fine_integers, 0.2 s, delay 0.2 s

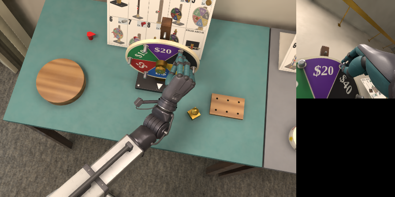R 730 -391 324, 100 1 -3, 3 -50 86, 0, tips 14 42 121, 24 61 122, 6 50 122, -8 29 64, -17 30 57. Base. Camera 315 -360 1131, 31 5 -95, 16 -99 0
73016,-39138,32441,16073,9372,15763,0,1394,4171,12116,2363,6057,12245,567,5013,12189,-763,2911,6412,-1739,3040,5713,0,0,0

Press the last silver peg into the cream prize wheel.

73968,-39054,32320,16083,9380,15755,0,1791,5653,11523,2150,4912,11940,576,4813,12085,-789,2928,6322,-1663,3050,5798,9,19,1
